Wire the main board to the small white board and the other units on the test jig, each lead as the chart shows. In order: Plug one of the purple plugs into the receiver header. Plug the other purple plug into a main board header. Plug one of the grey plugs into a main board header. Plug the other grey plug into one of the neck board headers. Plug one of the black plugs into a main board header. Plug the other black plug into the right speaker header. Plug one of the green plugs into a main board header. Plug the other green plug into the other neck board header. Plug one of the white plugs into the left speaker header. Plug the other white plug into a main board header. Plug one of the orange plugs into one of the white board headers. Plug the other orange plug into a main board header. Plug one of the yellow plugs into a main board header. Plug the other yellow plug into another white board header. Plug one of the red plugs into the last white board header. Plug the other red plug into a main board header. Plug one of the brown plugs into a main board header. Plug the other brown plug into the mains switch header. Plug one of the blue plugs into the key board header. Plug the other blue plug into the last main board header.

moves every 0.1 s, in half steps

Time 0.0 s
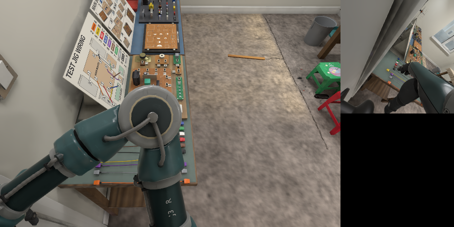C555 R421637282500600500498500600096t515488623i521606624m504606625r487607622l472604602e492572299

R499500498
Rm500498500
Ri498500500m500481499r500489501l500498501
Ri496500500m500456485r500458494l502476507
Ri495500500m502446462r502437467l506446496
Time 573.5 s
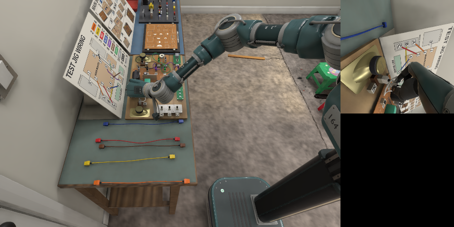C555 R463681408488568572401489494000t516536624i516555626m506545563r489543556l478542551e556606408

R503498498498498504500
R504498500496498505500
R504498500494498506500
R504500500496498505500
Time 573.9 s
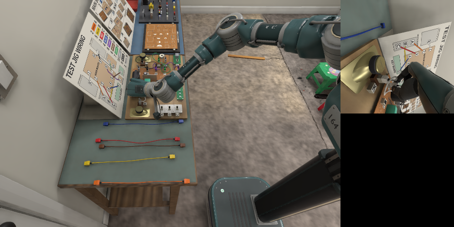C555 R463681408484570570401485493000t515536624i516554626m506545563r489543556l478542551e558605409

hold
R501500497
R501502497
R502502499
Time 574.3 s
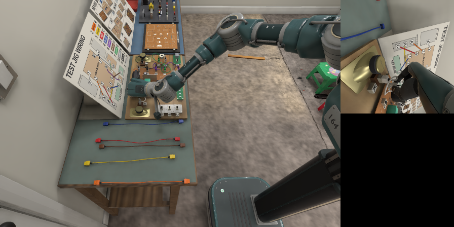C555 R463681408483570569402484492000t515536624i516554626m506545563r489543556l478542551e558606409

R502504499
R502504499
R502498499
Rt504516495i503481492
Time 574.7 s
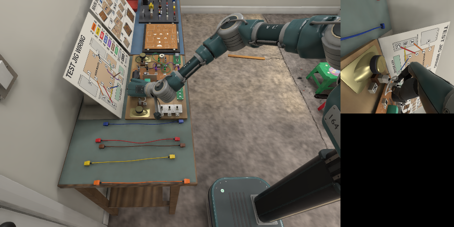C555 R463681408483570569402484492000t515536624i516555626m506545563r489543556l478542551e558606409

hold
hold
Ri496479490
hold
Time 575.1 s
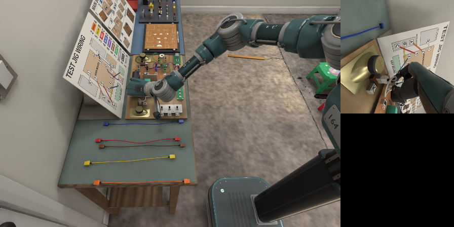C555 R463681408483570569402484492000t515537624i523554626m506545563r489543556l478542551e558606409

Rt506514495
Rt509516494i502482492
Ri503484493
hold
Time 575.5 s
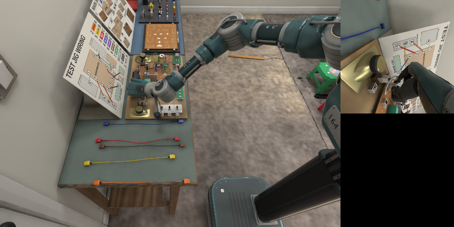C555 R463681408483570569402484492000t516534624i516553625m506545563r489543556l478542551e558606409

hold
hold
Rt504518494i500482492
Rt505516495i500484493
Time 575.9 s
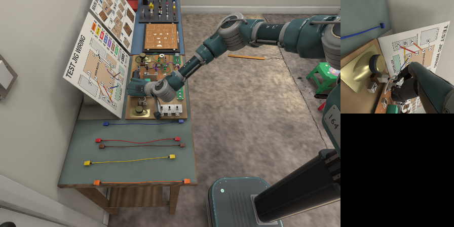C555 R463681409483570569402484493000t517535624i521554626m506545563r489543556l478542551e558606409

Rt504515495
Rt505513496
Ri499486494
Rt505513496i499487495
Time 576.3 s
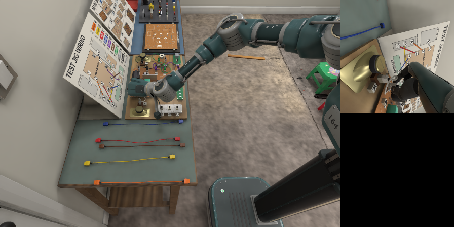C555 R463681408483570569402484492000t516535624i519554626m506545563r489543556l478542551e558606409

Rt505513496
Ri501488496
Rt505513496i502489496
hold
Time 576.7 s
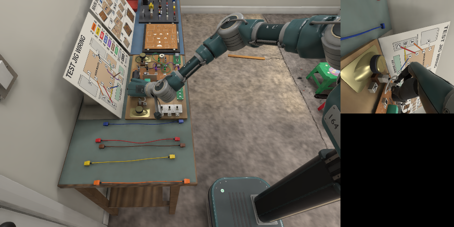C555 R463681408484570569402484492000t516534624i516554626m506545563r489543556l478542551e558606409

hold
hold
hold
R501500497
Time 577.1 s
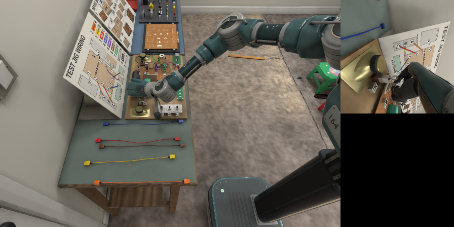C555 R463681408484570569402484492000t516534624i517554626m506545563r489543556l478542551e558606409

R499502498
R499502498
hold
R499504498
